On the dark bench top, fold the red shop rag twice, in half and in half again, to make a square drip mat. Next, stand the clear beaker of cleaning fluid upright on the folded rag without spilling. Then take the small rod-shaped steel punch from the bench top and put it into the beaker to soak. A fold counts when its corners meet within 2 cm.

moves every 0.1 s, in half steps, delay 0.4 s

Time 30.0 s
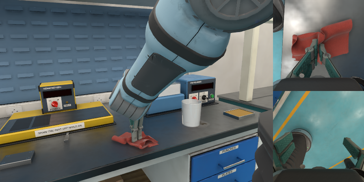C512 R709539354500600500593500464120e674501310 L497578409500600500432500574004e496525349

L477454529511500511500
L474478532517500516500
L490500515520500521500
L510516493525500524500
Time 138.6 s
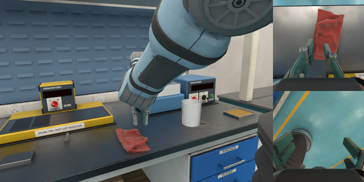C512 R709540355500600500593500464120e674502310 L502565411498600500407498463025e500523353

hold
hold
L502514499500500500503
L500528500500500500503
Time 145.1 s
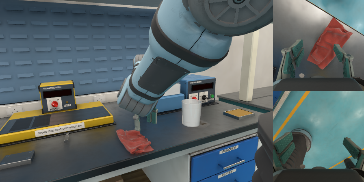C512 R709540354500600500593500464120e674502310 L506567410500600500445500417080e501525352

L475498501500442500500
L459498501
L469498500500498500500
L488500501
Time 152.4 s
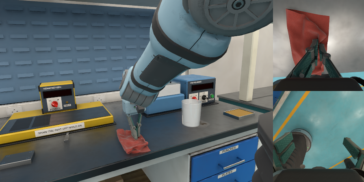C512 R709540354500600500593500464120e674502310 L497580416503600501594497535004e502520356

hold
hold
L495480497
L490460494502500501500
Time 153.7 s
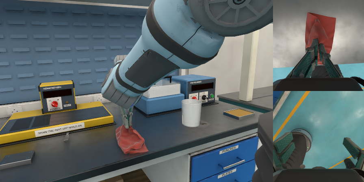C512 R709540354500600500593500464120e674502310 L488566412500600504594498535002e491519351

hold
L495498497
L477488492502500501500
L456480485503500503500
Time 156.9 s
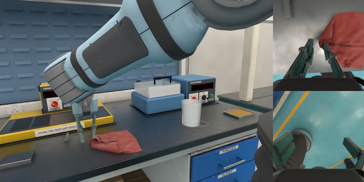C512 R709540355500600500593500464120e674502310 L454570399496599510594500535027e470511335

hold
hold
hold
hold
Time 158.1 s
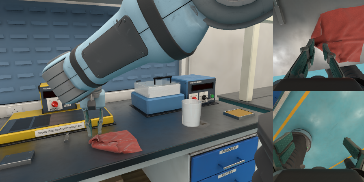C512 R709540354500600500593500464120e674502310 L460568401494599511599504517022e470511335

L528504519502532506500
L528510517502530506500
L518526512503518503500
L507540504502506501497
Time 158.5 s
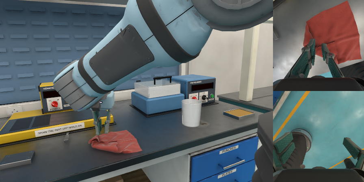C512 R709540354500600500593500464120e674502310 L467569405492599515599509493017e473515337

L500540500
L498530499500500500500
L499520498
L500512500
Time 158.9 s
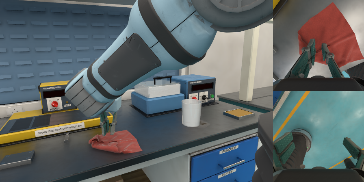C512 R709540354500600500593500464120e674502310 L471573409492598517596513475016e477519339

L500506500
L500502500500500500517
L492500500499500496500
L484500502497500490531
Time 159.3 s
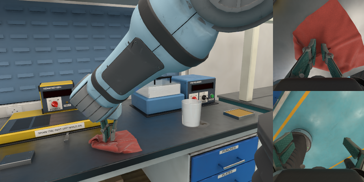C512 R709540354500600500593500464120e674502310 L471579409492598517596512475014e480522339

L481502505497498490500
L481504505498498494517
L479504506499500496500
L481504505501500498524
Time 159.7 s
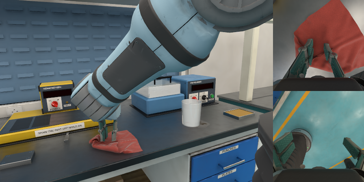C512 R709540354500600500593500464120e674502310 L470579409494598517596510475037e480522339

L481504505
L481504507500500500524
L481506507
L481508507500500500524
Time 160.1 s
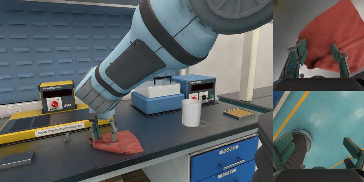C512 R709540354500600500593500464120e674502310 L466580410500599515597504475065e481519343

L480510510
L483510507
L492506502
L496500501
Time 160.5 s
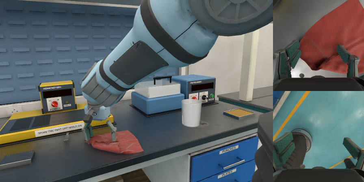C512 R709540354500600500593500464120e674502310 L462582411501599515597503475097e483516347

L499486502
L499472502500500500500
L500460500
L503454497500498500483
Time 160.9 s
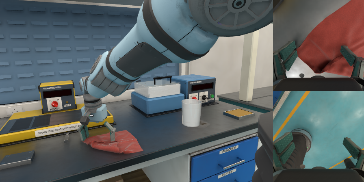C512 R709540354500600500593500464120e674502310 L459583412501599515597502475110e486512352

L516466489496488499500
L529480484491478496467
L536486480490474494500
L536488480490472494480
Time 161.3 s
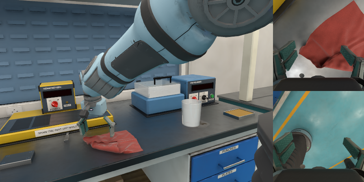C512 R709540355500600500593500464120e674502310 L459576412501599515597503475110e484512349

L536488480488472493500
L536488480488472493472
L536486480488474495500
L534488480488468495474
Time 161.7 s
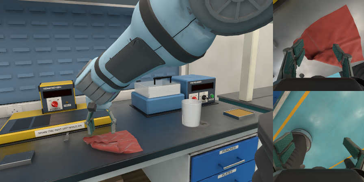C512 R709540354500600500593500464120e674502310 L465572409500599510600501491073e480515345

L522492488492438494500
L509498495495408495500
L501500498495396497500
L500500500498392499500
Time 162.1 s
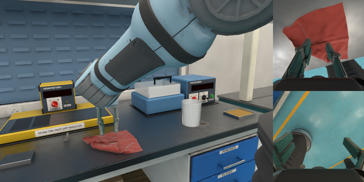C512 R709540354500600500593500464120e674502310 L473569405501600503599499513037e480516344

L500500500498394499500
L502500499498392499500
L502498499498392499500
L500498500498402499500
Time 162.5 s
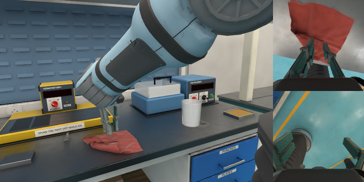C512 R709540354500600500593500464120e674502310 L475568404503600500569498573023e481516344

L499500498498440501500
L500500500498480501500
L500500500
hold
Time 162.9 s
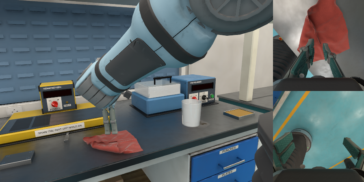C512 R709540354500600500593500464120e674502310 L475568404503600501494500600023e481516344

L499504498502500501500
L499528498504496505500
L501552498504494507500
L501550498
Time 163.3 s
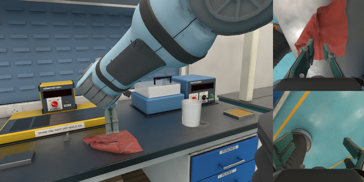C512 R709540354500600500593500464120e674502310 L475568404503600500476501597023e481516345

L499534498502498501500
L500518500
L500510500
L500506500
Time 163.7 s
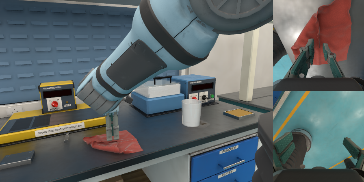C512 R709540354500600500593500464120e674502310 L475575404500600502474498596023e482519343

L500504500500500500495
L499502498
L501502496500500500490
L501500496
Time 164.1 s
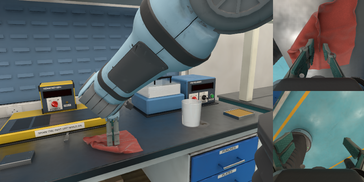C512 R709540354500600500593500464120e674502310 L475579404499600503473497596023e483521342

L501500496500500500496
L502500493
L502502491500500500495
L502502493
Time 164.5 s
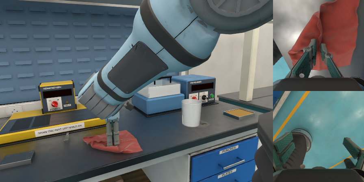C512 R709540354500600500593500464120e674502310 L475580403499600503473497596010e482522342

L501500496
hold
L499498498
hold
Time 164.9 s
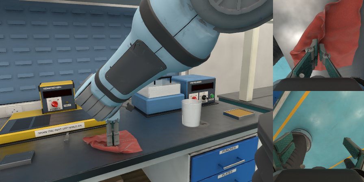C512 R709540354500600500593500464120e674502310 L475580402499600503473497596003e481522340

hold
hold
L506480500500510500500
L513460501500520500500
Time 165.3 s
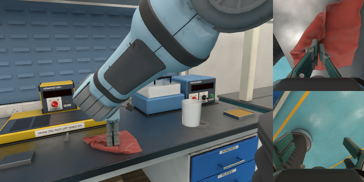C512 R709540354500600500593500464120e674502310 L475580401499600503473497596003e481522340

L516458500498528501500
L518466497498534501500
L522472496498534499500
L523476494498536499500
L525480493498536499500
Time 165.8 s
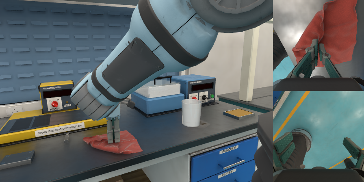C512 R709540354500600500593500464120e674502310 L477576401499600503480497598003e479521339

L528484490498536499500
L530488488498536501500
L528494488498536501500
L526498489498536499500
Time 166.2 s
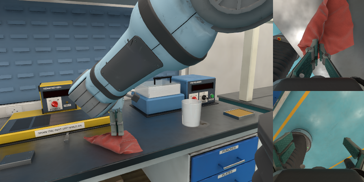C512 R709540354500600500593500464120e674502310 L481569401499600503506497600003e479520340

L524502489498536499500
L522506490498536499500
L520508488499536498500
L520510488500536500500
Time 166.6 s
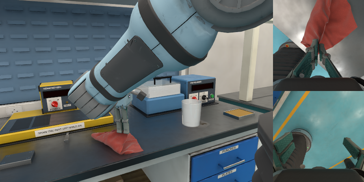C512 R709540354500600500593500464120e674502310 L487567398499600502532498595003e479521339

L518512489498534501500
L518516489498534499500
L516516491499534498500
L509510495500520500500
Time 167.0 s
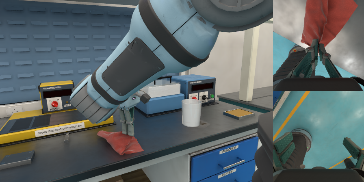C512 R709540354500600500593500464120e674502310 L492568396500600501557499582003e479522338

hold
hold
hold
L505514495500516500500
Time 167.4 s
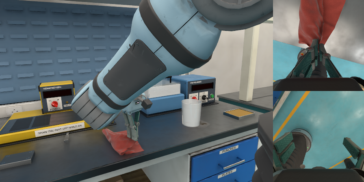C512 R709540354500600500593500464120e674502310 L496571394500600501576499565003e481525336

L510530491498532501500
L513536488500538500500
L514532490500536500513
L513520494500522500500
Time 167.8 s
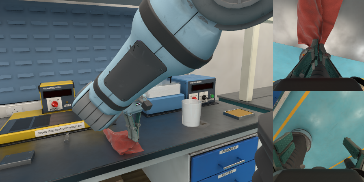C512 R709540354500600500593500464120e674502310 L497572394500600501579499562003e481526336

L515506502
L514502506
L516502506
L521502509
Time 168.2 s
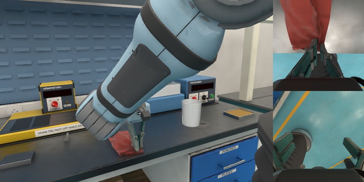C512 R709540354500600500593500464120e674502310 L499579391500600500592500539013e483529334

L525498510
L521482507
L510464507501500502504
L490448517503494503500
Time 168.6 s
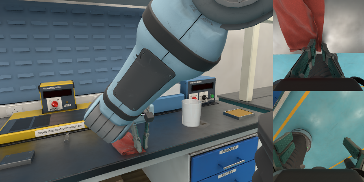C512 R709540354500600500593500464120e674502310 L503580393500600500592500538016e486532335

L472438533507486502506
L458442549509482502500
L447448563509480504500
L440462569510480506503
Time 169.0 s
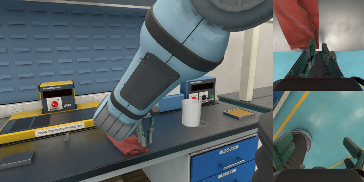C512 R709540354500600500593500464120e674502310 L506574395499600500592500539020e490532338

L439476571512480507500
L436490576515478508500
L435506574515476508500
L445528563515478508500
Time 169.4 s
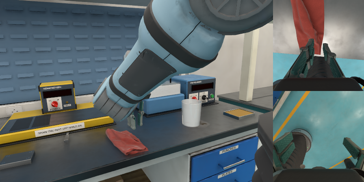C512 R709540354500600500593500464120e674502310 L496562406497600506586499551025e489524345

L459540547513482509500
L476528527510490507500
hold
hold
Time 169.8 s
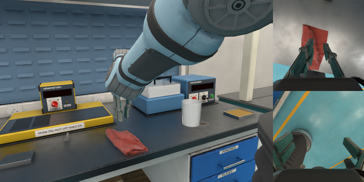C512 R709540354500600500593500464120e674502310 L483562421493599512576498564026e494515355

L500502500
L501504502501498502503
L511514511500494500503
L522526519500490500500
